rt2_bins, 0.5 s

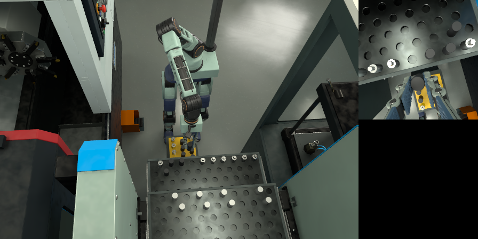R 592 -97 386, 25 -1 -97, -5 -100 -1, 24. Base. Camera 1144 -276 1723, -46 10 -88, 13 99 4

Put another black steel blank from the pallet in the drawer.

0 165 134 102 128 128 128 229 128 128 128
